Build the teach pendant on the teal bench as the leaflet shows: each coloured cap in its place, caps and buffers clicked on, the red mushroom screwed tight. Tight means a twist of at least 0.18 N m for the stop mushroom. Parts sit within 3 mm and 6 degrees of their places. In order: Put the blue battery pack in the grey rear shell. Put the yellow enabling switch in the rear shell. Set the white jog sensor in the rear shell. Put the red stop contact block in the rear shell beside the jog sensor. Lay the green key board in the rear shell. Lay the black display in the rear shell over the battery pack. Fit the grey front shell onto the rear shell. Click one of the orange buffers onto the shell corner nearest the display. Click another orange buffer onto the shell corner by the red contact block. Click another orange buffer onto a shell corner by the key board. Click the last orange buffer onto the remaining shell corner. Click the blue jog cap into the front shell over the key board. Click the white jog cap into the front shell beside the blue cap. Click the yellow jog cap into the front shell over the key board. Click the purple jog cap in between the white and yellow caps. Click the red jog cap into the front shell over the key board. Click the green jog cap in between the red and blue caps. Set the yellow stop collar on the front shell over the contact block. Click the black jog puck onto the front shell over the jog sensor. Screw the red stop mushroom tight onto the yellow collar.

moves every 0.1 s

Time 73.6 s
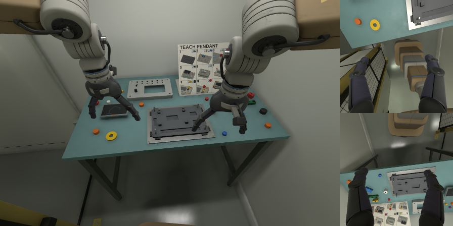C546 R539593320500600500400500506126t500426646i500574647e581505289 L456590331500600500600500494126t500575646i500426647e416505296

R500499498 L500499498
R500502498e501512505 L500502498e501508503
R500509499e505530510 L500509499e499520506
R501516499e506544512 L501516499e498530507
R501519499e503542509 L501519499e498535507
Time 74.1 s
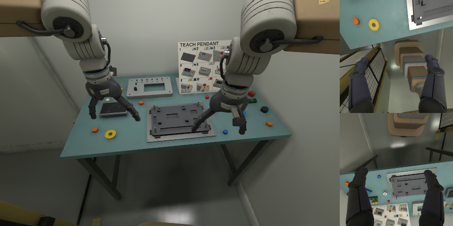C546 R539593320500600500400500506126t500426646i500574647e583510292 L456591331500600500600500494126t500575646i500426647e415507298

R501517498e500530505 L501516498e499533507
R500509498e498514502 L500508498e500523506
R500502498
hold
hold
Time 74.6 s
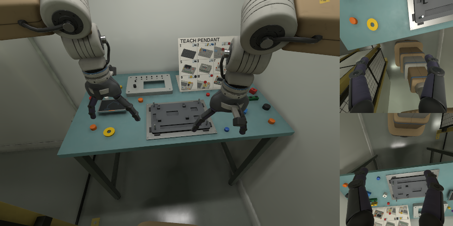C546 R539593320500600500400500506126t500426646i500574647e583514293 L456590331500600500600500494126t500575646i500426647e414512299

hold
hold
B503500503
B509500507
B515501512
B519501516
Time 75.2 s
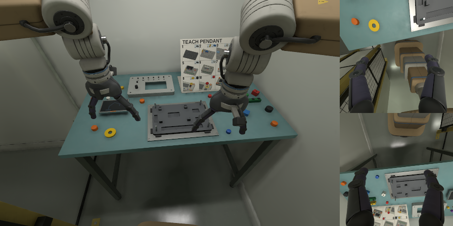C546 R539593320500600500400500506126t500426646i500574647e583514294 L456590331500600500600500494126t500575646i500426647e414512300

B525501520
B530501524
B533502527
B537502530
B540502532
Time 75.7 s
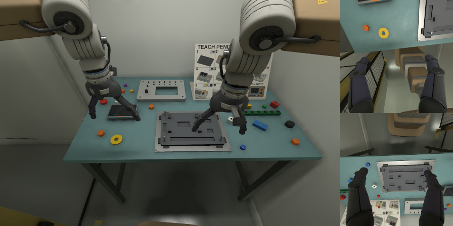C546 R539593320500600500400500506126t500426646i500574647e583514294 L456590331500600500600500494126t500575646i500426647e414512300

B541503534
B543503535
B542503534
B541502534
B541502533
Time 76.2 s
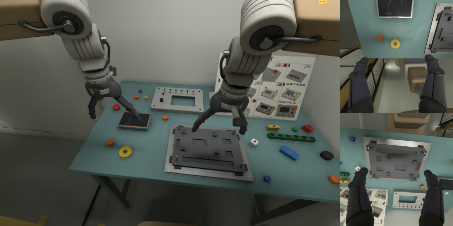C546 R539593320500600500400500506126t500426646i500574647e583514293 L456590331500600500600500494126t500575646i500426647e414512299

B538502530
B536502529
B530502525
B527502522
B521501517
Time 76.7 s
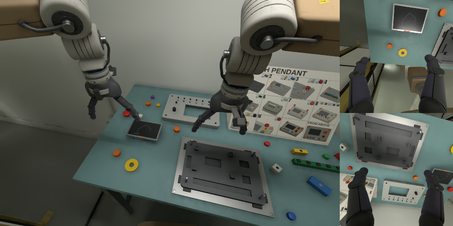C546 R539593319500600500400500506126t500426646i500574647e583514292 L456590330500600500600500494126t500575646i500426647e414512299

B516500513
B511500509
hold
hold
hold
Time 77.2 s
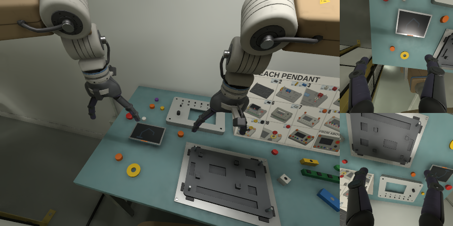C546 R539593319500600500400500506126t500426646i500574647e583514293 L456590330500600500600500494126t500575646i500426647e414512299

hold
hold
R511502496500498500500t500504500i500496500e509497497
R522506491500496500500t500512500i500488500e521495493
R534509486500493500500t500512500e531492488
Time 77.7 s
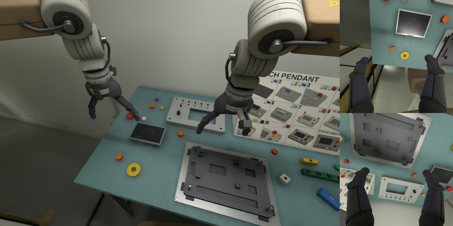C546 R543594318500600500400500503121t500431646i500568647e588513291 L456590331500600500600500494126t500575646i500426647e414512299

R543512482500491500500t500510499i500490499e536489483
R547514481500491500500t500507500i500489500e537488480
R547514481500491500500t500505500i500489500e537496480
R547513481500491500500t500505500i500488500e538504480
R546514481499491500500t500506500i500489500e539511480
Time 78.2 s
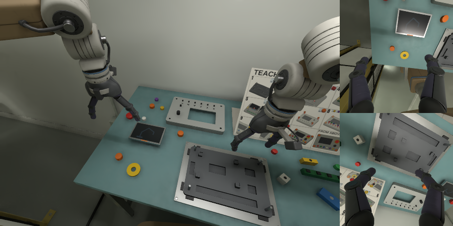C546 R567601309500600500401500487090t500444646i500551647e608510281 L456590331500600500600500494126t500575646i500426647e414512299

R546514481500491500500t500507500i500488500e537516479
R546514481500491499500t500508500i500488500
R546513482500491499500t500508500i500488500
R546513482500491499500t500508500i500494500
R547514481500490500500t500508500i500495500
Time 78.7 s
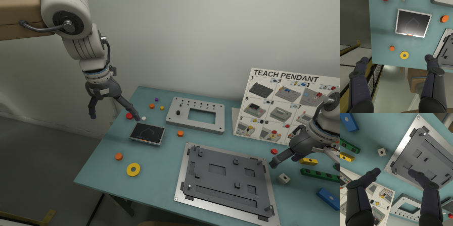C546 R591610300500600500405500470061t500456646i500534647e628518267 L456590331500600500600500494126t500575646i500426647e413512299

R546513481500490499500t500509500i500496500
R546513482500491499500t500507500i500499500
R545513482500491499500t500508499i500486497
R546514481500491499500t500504500i500498500e515517468
R546514481500490499500t500509498i500488497e513519468
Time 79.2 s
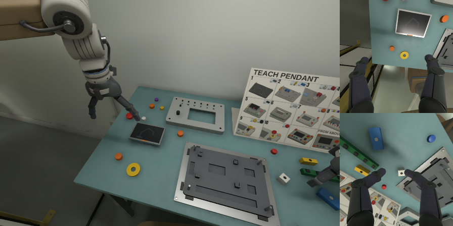C546 R616618291499600500411499454040t500468646i500525646e640529247 L456590331500600500600500494126t500575646i500426647e413512300

R544513483500491499500t500501500i500505501e510522472
R543512483500491499500
R533509487501493498500
R522505490501495498500
R510501495500498499500
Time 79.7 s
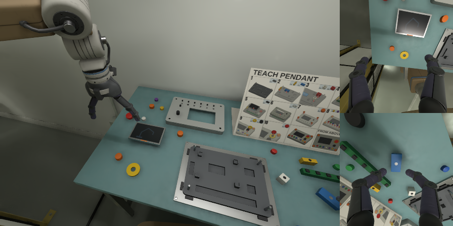C546 R635624284499600500418500442044t500469646i500529647e643538234 L455590331500600500600500494126t500575646i500426647e413512300

hold
hold
hold
hold
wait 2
R498497499
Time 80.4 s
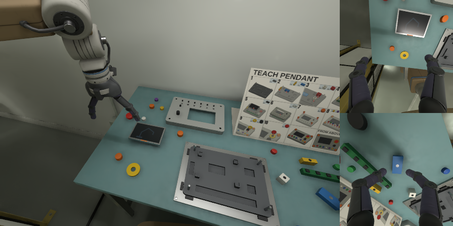C546 R636624284500600500418500442044t500469646i500530647e644538234 L455590331500600500600500494126t500575646i500426647e413512300

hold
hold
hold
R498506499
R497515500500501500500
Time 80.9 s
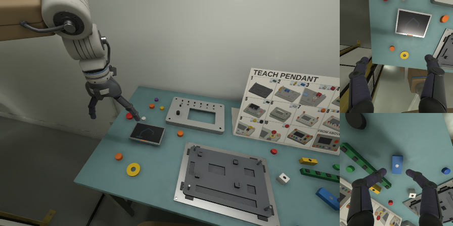C546 R636626284500600500418500442044t500469646i500530647e644538235 L455590331500600500600500494126t500575646i500426647e413512300

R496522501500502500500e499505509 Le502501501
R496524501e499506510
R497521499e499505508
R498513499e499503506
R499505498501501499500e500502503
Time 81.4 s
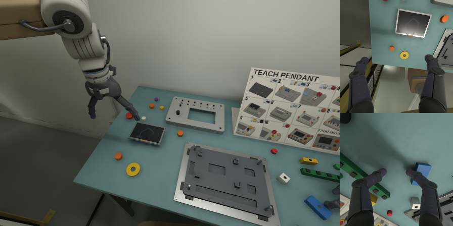C546 R635637284500600499417499444044t500469646i500530647e643540238 L455590331500600500600500494126t500575646i500426647e413512300

R499500499e499502502
hold
hold
R498489499
R496480498
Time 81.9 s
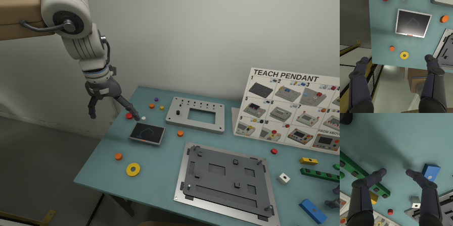C546 R634634284500600500417500444044t500469646i500530647e643541237 L455590331500600500600500494126t500575646i500426647e413512300

R486475494500504501500
R474475488500509501500
R465479484500512500500
R463484483499513500500
R470489487499510500500
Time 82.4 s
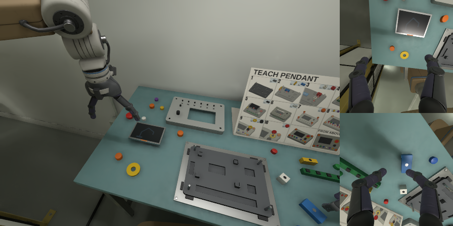C546 R620624278500600501409501460044t500469646i500530647e644540233 L455590331500600500600500494126t500575646i500426647e413512300

R479493490499507500500
R488496494
hold
hold
hold
R497507499500497500500
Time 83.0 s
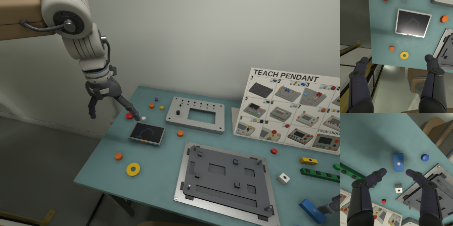C546 R616623276500600500407500463044t500469646i500530647e644540235 L455590331500600500600500494126t500575646i500426647e413512300

R496516498500494500500
R496523497500491500500
R496525497500491500500
R496522497501494500500
R498513498
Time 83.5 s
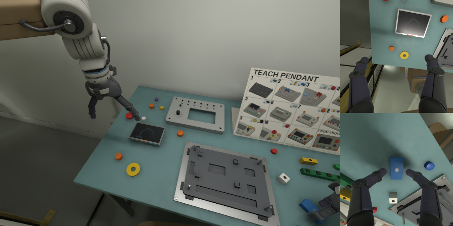C546 R615635275500600499412500452044t500469646i500530647e643541238 L455590331500600500600500494126t500575646i500426647e413512300

R498506499
hold
hold
hold
Rt500504500i500495500
hold
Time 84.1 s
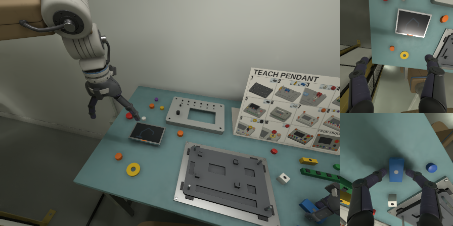C546 R615637276500600500412500452040t500471646i500528647e643542238 L455590331500600500600500494126t500575646i500426647e413512300

Rt500504500i500495500
Rt500504500i500495500
Rt500504500i500495500
Rt500504500i500495500
Rt500504500i500499500
Rt500502500i500496499
Rt500505498i500490497
Rt500507497i500486495
R499493499
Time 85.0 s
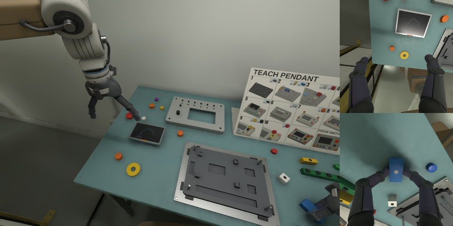C546 R615637275500600500412500452028t500477646i500521646e643542238 L455590331500600500600500494126t500575646i500426647e413512300

R498484499t500509498i500487496
R490476503500497500500
R479472509500493500500
R467475515500489500500t500509497e490484537
R458484519499486500500e484482552
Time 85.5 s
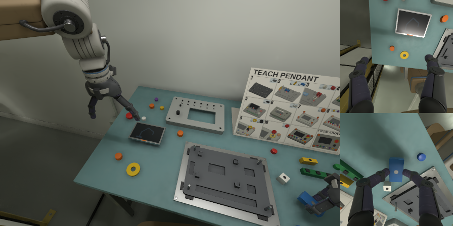C546 R607626279500600501417500444027t500477646i500521646e642538245 L455590331500600500600500494126t500575646i500426647e413512300

R453492521499484500500e476486559
R450497521500483500500e470490559
R449499521500483501500e465493555
R448499522500483501500e460495552
R448499522500483501500e456498547
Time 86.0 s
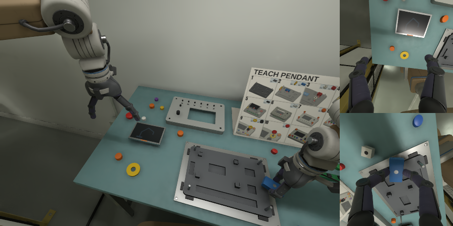C546 R581625291500600500438500422027t500478646i500521646e625532274 L456590331500600500600500494126t500575646i500426647e413512300

R449500522501483500500e454498542
R450500521501483500500e455499535
R450499522500483501500e455500529
R451500521500484501500e454501525
R454502520501485501500
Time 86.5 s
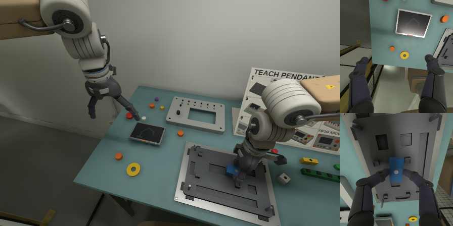C546 R555626302500600499465499406027t500478646i500521646e601532292 L456590331500600500600500494126t500575646i500426647e414512299

R464505515501488500500
R482508507501494500500
R494507503501498501500
hold
R501500499
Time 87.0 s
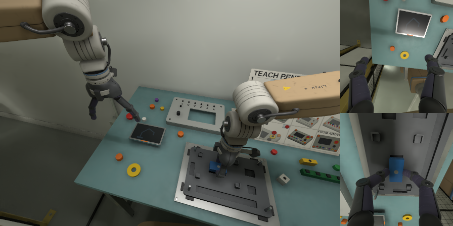C546 R545630307500600500476500403027t500478646i500521646e591535296 L456591331500600500600500494126t500575646i500426647e414513300

hold
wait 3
R501499498
hold
hold
hold
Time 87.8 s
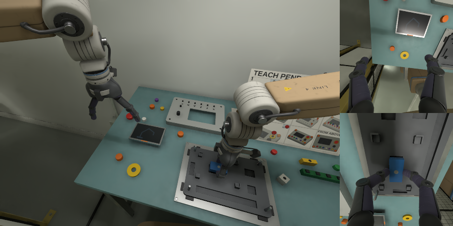C546 R545630307500600500475500403027t500478646i500521646e591535296 L456591331500600500600500494126t500575646i500426647e414513300

R501501499t500513496i500480493
R501505499t500516494i500476490
R501508499
R500509499i500476490
R500505499t500516494
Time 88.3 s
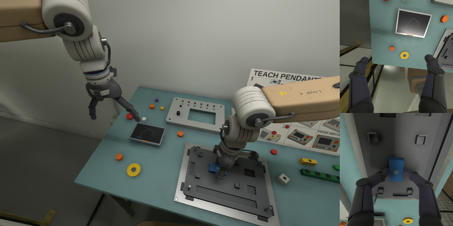C546 R545634307499600500475500403026t500478645i500521646e591538296 L456591331500600500600500494126t500575646i500426647e414513300

hold
hold
R500499499
R499498499
hold
hold
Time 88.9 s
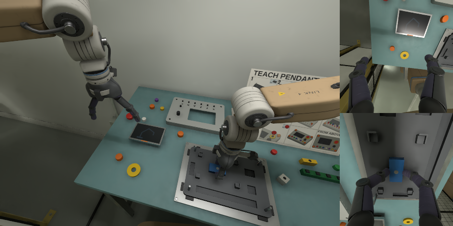C546 R545634307500600500475500403026t500478645i500521646e590538297 L456591331500600500600500494126t500575646i500426647e414513300

R500499499
R501500499
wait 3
Rt500508497i500487496
R500498498t500499500i500499500
Rt500498500i500502500
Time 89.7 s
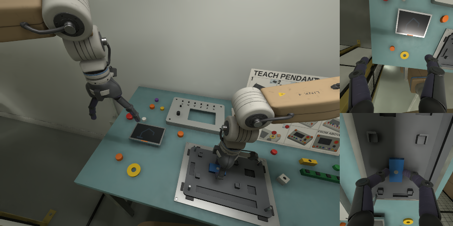C546 R545635307500600500475500403028t500477646i500521647e591538296 L456591331500600500600500494126t500575646i500426647e414513300

R500496499t500497500i500504500
R502489499t500490500i500511500
R506482499500501500500t500485500i500517500
R520482501500508500500i500514500
R536484503500517500500t500494500i500508500
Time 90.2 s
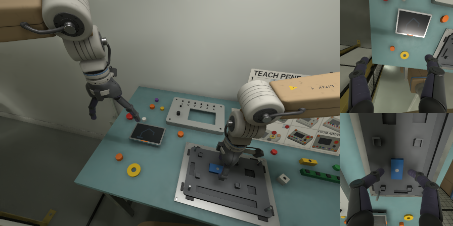C546 R549629308500600500471500404058t500462646i500536647e595535295 L456591331500600500600500494126t500575646i500426647e414513300

R548490503500523500500
R552495503500524500500
R553497503499524499500e537497478
R553497504499524499500e533496477
R553496505500524500500
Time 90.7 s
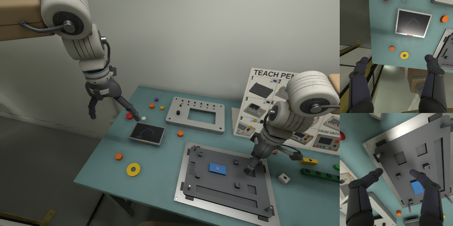C546 R576625310500600500433500425061t500461646i500539647e615532283 L456590331500600500600500494126t500575646i500426647e413512299

R552496504500524500500
R552497503500524499500
R553497504500525499500
R552497504500524499500
R552497504500524499500
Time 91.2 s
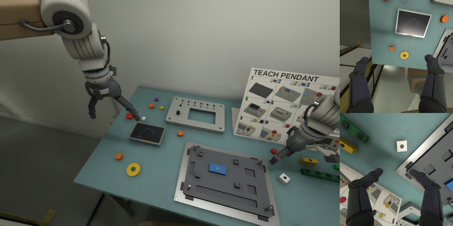C546 R604624313499600500408499462062t500461646i500539647e628533271 L456590331500600500600500494126t500575646i500426647e413512299

R552496504501524499500
R552496504501524499500e506499491
R551496504500524499500
R549496504500523499500
R537497502500517499500
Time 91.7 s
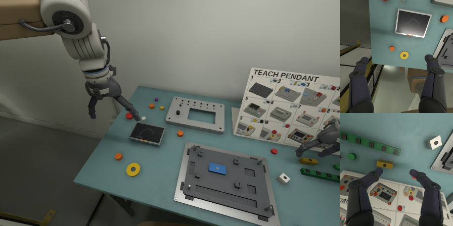C546 R631623316499600500400499504062t500461646i500539647e632534266 L455590331500600500600500494126t500575646i500426647e413512300

R525497501501512499500
R511497501501506499500
R503498500
R499498499500500499500
hold
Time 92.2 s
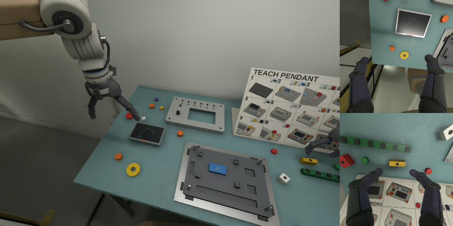C546 R638623317500600500401500515062t500461646i500539647e632534266 L455590331500600500600500494126t500575646i500426647e413512299

R498500499
R498507499
R498515499
R497522499500501500500
R497525499
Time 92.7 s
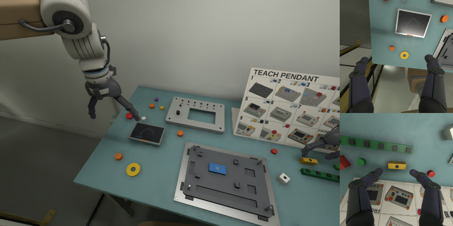C546 R638629317500600500401500516062t500461646i500539647e631537267 L455590331500600500600500494126t500575646i500426647e413512299

R498522499
R498515499
R498507498
hold
R499498498500501500500
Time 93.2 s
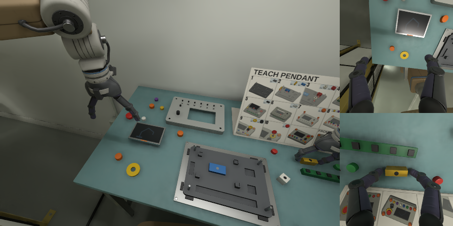C546 R638637317500600500401500516062t500461646i500539647e630541268 L455590331500600500600500494126t500575646i500426647e413512299

R499498499
hold
Rt500505500i500495500
hold
Rt500505500i500495500
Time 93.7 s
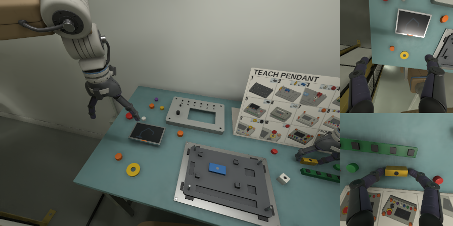C546 R638637317500600500401500517055t500464646i500536647e630542269 L455590331500600500600500494126t500575646i500426647e413512299

Rt500505500i500495500
Rt500505500i500495500
Rt500505500i500495500
Rt500501500i500497499
Rt500504499i500492498
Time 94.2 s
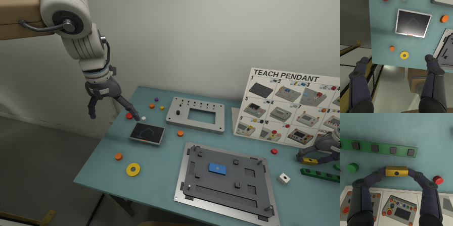C546 R638637317500600500401500517047t500468646i500532647e630541269 L455590331500600500600500494126t500575646i500426647e413512299

R498497499t500506498i500489497
R497490500i500490498
R492482500500499499500t500507498i500490498
R477480503500493499500t500507499
R463483507500486500500
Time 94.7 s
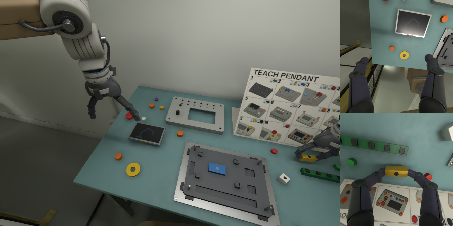C546 R631631318500600500401500510045t500469646i500531646e630539268 L455590331500600500600500494126t500575646i500426647e413512300

R452488510500482500500e487489516
R448492511500481500500e484491520
R448493510500481500500
R446493510500480501500
R447493509500481501500
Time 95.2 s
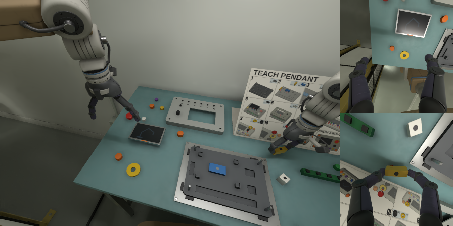C546 R605628324500600500403500475045t500469646i500531646e623535277 L456590331500600500600500494126t500575646i500426647e413512299

R447493507500481500500
R446493504500481500500
R445493501500480501500
R447494498500481501500
R446494495500480500500e468493519
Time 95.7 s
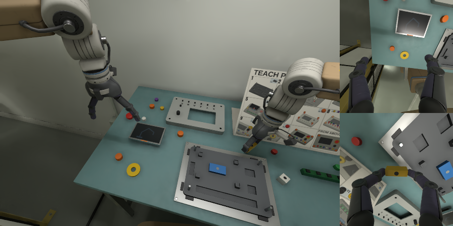C546 R577625325500600500418500443045t500469646i500531646e610533287 L456590331500600500600500494126t500575646i500426647e413512299

R447493492500481500500e468493517
R447493489500481500500
R449494486499481501500
R449493483499481501500
R450494481500481500500e463488510
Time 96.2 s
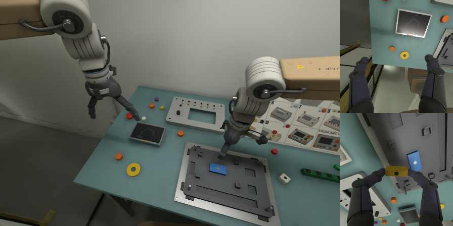C546 R549622319500600500443500418045t500469646i500531646e594530295 L456590331500600500600500494126t500575646i500426647e414512299

R450494481500481500500e460486508
R451494481500481500500
R451496480500481501500
R459506483500484501500
R469516487500488501500
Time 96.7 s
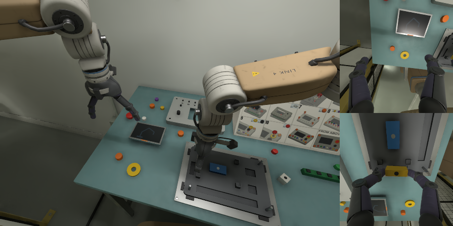C546 R525623310500600500472500404045t500469646i500531646e573527298 L456590331500600500600500494126t500575646i500426647e414512299

R483519492500493500500
R494517497
R499510499
hold
hold
hold
